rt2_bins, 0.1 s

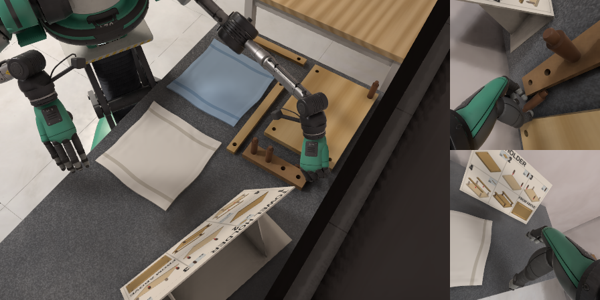R 456 -198 213, 0 0 -100, 100 0 0, 96, tips 15 -12 123, 21 106 124, 4 106 125, -13 107 122, -28 104 102. L 713 371 20, 14 36 -92, -73 67 15, 14, tips 15 -26 124, 16 -68 125, 6 -43 74, -10 -40 66, -21 -39 60. Base. Camera 1093 -113 1077, -46 23 -86, 46 89 0

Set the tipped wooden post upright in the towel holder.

0 128 128 128 128 128 128 0 128 128 128 128 128 128 128 128 128 128 128 128 128 128 128 128 128 128 128 128 128 217 128 128 128 128 128 128 128 128 128 128 128 128 128 128 128 128 128 128
